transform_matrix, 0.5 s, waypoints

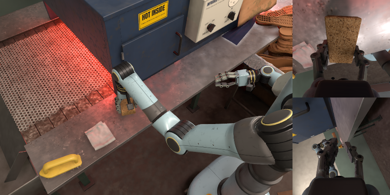R 415 -114 47, 60 77 -23, -37 0 -93, 20. L 555 327 59, -1 1 -100, -41 -91 -1, 60. Camera 38 615 934, 47 -36 -81, -61 -79 0
right matrix: 0.713 -0.366 0.599 0.415 -0.643 0.002 0.766 -0.114 -0.281 -0.931 -0.234 0.047; gripper: 0.020
left matrix: 0.911 -0.412 -0.007 0.555 -0.412 -0.911 0.009 0.327 -0.010 -0.005 -1.000 0.059; gripper: 0.060

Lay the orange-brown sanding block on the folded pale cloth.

right matrix: 0.713 -0.365 0.599 0.415 -0.643 0.001 0.766 -0.114 -0.281 -0.931 -0.234 0.047
left matrix: 0.554 -0.832 -0.006 0.558 -0.832 -0.554 0.004 0.411 -0.007 0.002 -1.000 0.070; gripper: 0.050
